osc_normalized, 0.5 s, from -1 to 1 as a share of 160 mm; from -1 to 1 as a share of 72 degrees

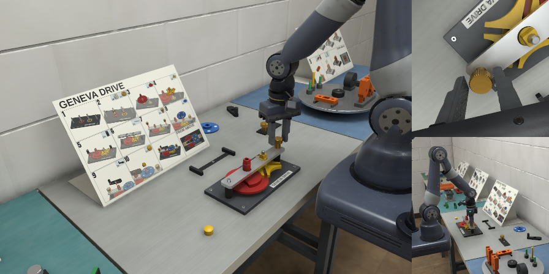R 346 44 942, 0 -1 -100, 40 92 -1, 34. Base. Camera -114 807 1406, 63 -63 -46, -72 -69 -4

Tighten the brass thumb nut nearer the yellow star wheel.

[-0.001, 0.000, 0.003, -0.001, 0.002, 0.200, 0.99, 0.000, 0.000, 0.000]
